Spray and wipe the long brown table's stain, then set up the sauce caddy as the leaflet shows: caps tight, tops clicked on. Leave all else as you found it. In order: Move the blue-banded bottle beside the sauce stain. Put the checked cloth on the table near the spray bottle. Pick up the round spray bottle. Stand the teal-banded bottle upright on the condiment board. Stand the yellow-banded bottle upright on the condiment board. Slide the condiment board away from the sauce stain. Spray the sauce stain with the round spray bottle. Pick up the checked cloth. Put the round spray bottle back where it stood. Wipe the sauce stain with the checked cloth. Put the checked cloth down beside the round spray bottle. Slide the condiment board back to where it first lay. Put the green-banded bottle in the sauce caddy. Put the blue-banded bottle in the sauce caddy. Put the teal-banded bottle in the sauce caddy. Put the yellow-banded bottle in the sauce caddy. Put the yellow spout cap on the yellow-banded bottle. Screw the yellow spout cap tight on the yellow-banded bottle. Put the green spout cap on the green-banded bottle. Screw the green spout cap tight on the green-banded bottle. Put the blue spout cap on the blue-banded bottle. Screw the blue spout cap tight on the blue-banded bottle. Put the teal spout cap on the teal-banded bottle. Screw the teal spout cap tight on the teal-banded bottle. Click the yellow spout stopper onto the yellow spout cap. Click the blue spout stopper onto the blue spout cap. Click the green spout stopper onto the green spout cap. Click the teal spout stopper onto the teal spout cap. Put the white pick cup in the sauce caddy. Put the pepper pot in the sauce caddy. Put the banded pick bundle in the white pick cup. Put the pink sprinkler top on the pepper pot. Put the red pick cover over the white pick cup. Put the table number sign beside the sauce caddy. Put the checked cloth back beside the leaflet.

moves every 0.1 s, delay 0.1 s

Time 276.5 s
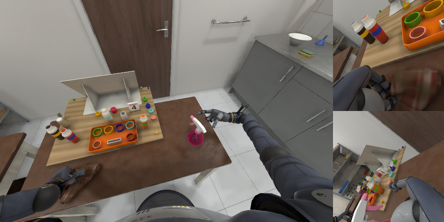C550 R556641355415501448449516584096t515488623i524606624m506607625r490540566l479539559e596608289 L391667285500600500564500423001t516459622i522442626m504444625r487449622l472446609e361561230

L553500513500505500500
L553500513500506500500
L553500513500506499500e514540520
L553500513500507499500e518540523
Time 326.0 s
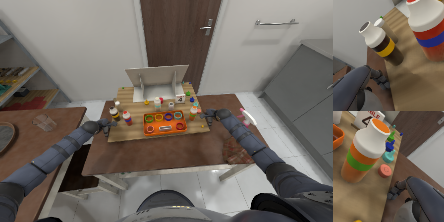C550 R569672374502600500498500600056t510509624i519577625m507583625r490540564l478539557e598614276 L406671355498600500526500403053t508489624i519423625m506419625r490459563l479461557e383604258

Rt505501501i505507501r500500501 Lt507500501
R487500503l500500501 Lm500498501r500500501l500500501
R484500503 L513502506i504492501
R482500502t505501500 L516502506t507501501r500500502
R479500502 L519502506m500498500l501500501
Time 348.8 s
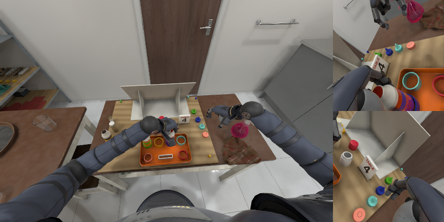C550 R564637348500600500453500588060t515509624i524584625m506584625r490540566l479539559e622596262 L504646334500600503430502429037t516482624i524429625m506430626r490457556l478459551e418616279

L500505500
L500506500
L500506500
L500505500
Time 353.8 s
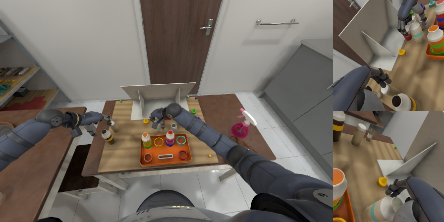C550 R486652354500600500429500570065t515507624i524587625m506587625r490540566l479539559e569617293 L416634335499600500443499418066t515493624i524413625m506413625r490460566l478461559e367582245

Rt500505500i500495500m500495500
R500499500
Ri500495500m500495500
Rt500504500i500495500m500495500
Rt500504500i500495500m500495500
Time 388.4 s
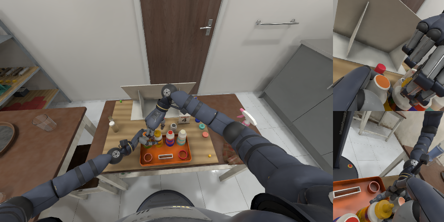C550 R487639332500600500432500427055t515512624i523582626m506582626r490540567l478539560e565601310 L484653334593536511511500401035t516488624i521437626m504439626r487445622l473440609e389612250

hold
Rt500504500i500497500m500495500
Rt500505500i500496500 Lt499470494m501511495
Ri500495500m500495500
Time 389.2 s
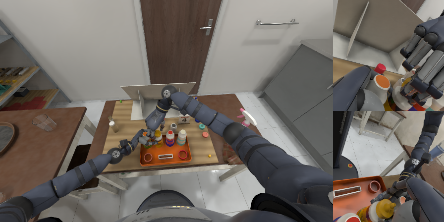C550 R487639332500600500432500427039t515519624i523574626m506572626r490540567l478539560e565602309 L484653334593536511511500401035t516488624i521437626m504439626r487445622l473440609e389612250

Rt500504500i500494500m500494500
Rt500504500i500498500m500494500
Rt499505500m500500499 Lt498470494i499519493r500499500
Rt500505499i500495499m500496498r500500499
Rt501515496i499489497m499491496r500500497l501500498
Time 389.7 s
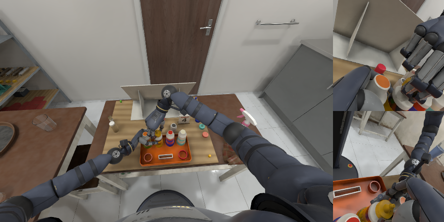C550 R487639332500600500432500427031t515523625i523570626m506567626r490540567l478539560e565602309 L484653334593536511511500401035t516488624i521437626m504439626r487445622l473440609e389612251

Rt502525492i498484495m499485494l501500497 Lr501504498
Rt502527491i498483495m499485494r500500497
Rt502527491r500500497l501500497
Rr500500497 Lt497470494r500502499
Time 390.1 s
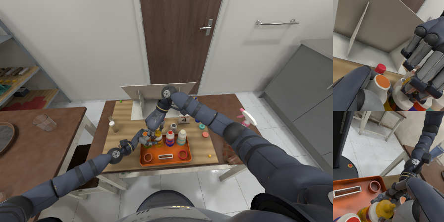C550 R487639332500600500432500427027t515525624i524568625m506566625r490540563l479539557e565602309 L484653334593536511512500401035t516488624i521437626m504439626r488445621l473440609e389612251

Rm500486495r500500497l500500498
Rr500500497l500500498
hold
Rr500501497l500501498
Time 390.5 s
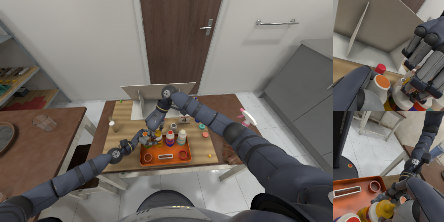C550 R487639332500600500432500427027t515525624i524568626m506566625r490540559l479539554e565602309 L484653334593536511512500401035t516488624i521437626m504439626r488445621l473440609e389612251

hold
hold
Rt503527491r500501499l500501499e506489507
Re511479513
R500500501e512473516
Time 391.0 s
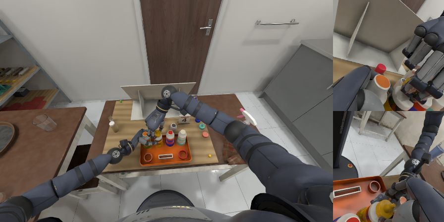C550 R487639332500600500432500427027t515525624i524568626m506566625r490541557l478541552e566600310 L484653334593536511512500401035t516488624i521437626m504439626r488445621l473440609e389612251

Rr499501499l500501499e511472515
Re509472514
Re507470514
Re505470513 Lr500501500l501500500
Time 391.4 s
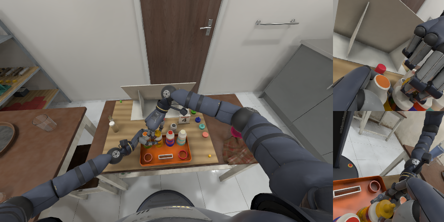C550 R487639332500600500432500427027t516525624i524568626m506565625r490542556l478542551e570589317 L484653334593536511512500401035t516488624i521437626m504439626r488445621l473440609e389612250

Re503471511
Re501471510
R500500501500509500500e507477506
R501500501500530500500
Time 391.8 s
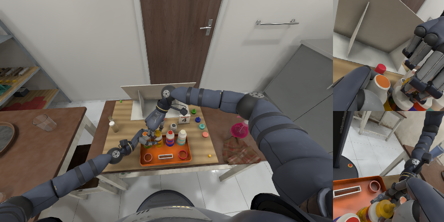C550 R487639332500600500431500428027t516525624i524568626m506565625r490542556l478542551e572576322 L484653334593536511512500401035t516488624i521437626m504439626r487445621l474440609e389612251

R501500502500545500500
R501501502500545501500e528489494
R500501501500539501500
R500500501500536500500e515496495
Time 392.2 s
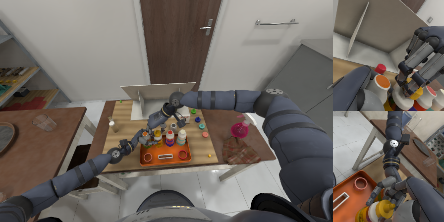C550 R487639333500600500402500478027t516525624i524568626m506565625r490542556l478542551e582571320 L483653334593536511512500401035t516488624i521437626m504439626r487445621l474440609e389612251

R500500500500535500500e516516489
R500501500500536500500e512532485
R501501501500538500500
R500501502500542500500
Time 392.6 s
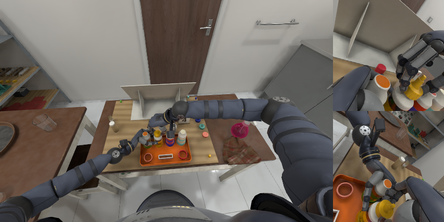C550 R487639332501600500403501523027t516525624i524567625m506565625r490542556l478542551e589576316 L483653334593536511511500401035t515488624i521437626m504439626r487445621l474440609e389612251

R499501502500547500500
R499501502501552500500 Li499520492m500512494l499500500
R500501502501555500500
R501501502500557499500e455531497
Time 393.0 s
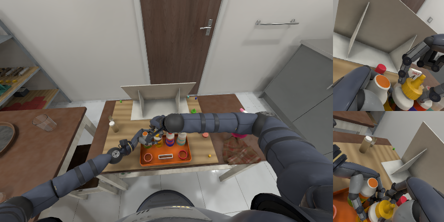C550 R488639333499600500447500585027t516524624i524567625m506564625r490542556l478542551e584589312 L483653334593536511512500401035t515488624i521437626m504439626r487446621l473440609e389612250

R500501501500557499500
R500501501500548499500m500489495r500501500
R500501500500535499500e464514495 Lr500503499l500501500
R501501501500528498500e472503501
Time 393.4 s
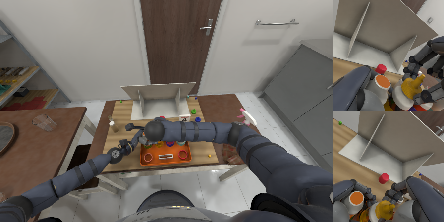C550 R488639333499600500518501598027t515523624i524566625m506564625r490542556l478542551e566602310 L484653334593536511512500401034t515488624i521437626m504439625r487446621l473440609e389612251

R499501500500525499500e476475520
R499501500499527499500e476450534
R500501501499535499500e469440533
R501501501499542499500t505526492i497487496m500489496e464447523
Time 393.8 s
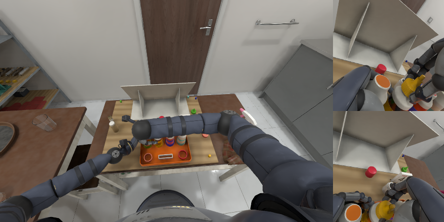C550 R488639332499600500555500583027t513524624i524566625m506565625r490543556l478542551e556593316 L483653334593536511512500401034t515488624i521437626m504439625r487447621l473441609e389612251

R501500501499532499500t502512498i499494499m500495499e473465512
R501500501499514499500t501500500i501500500m500501500e488480506
R501500502499487499500t500498500i501502500m500502500e501478507
R500501502499462499500t501498500i500503500m500503500
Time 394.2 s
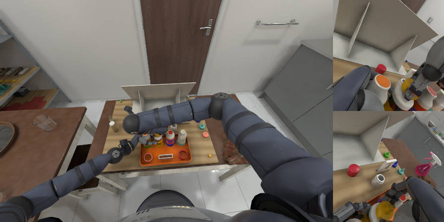C550 R488639332499600501580500560030t513521624i525567626m506566625r490543556l478542551e546577323 L484653334593536511512500401034t515488624i521437626m504439625r487447621l473441609e390612251

R500501502499448499500t501497500i500504500m500504500 Lt499471495r501501500l500501500
R501501501499444499500t501493500i500510500m500510500r500498502l500499501
R501500500500443499500r500499504l501498505
R500500500500443500500t501496500i499506500l500499503e542472501
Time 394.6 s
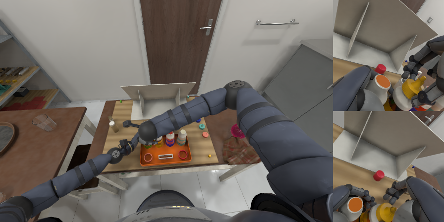C550 R488639333500600500517500598044t514515625i525575626m506574625r490542557l478541552e556567326 L484653334593536511511500401034t515489624i521438626m504440625r488447621l473441609e389612251

R500500500499442500500t501501500r500499506l501499505
R500500500499442500500l501499504e538470496
R500500500500444500500r500499505
R500500500500445500500t500501500r500500502l500500502e511461497 Lt500469494
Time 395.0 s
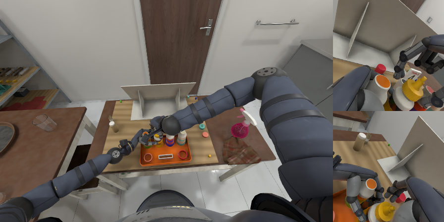C550 R487640332501600500438500578048t515515624i524578626m506577625r490540564l479539558e572555325 L483653334593536511511500401034t515489625i521439625m504440625r488447621l473441609e390612250

R500499500499456501500r500500502
R499498502499472501500l500500501
R499499501500482501500e482472500
R500500501500485500500
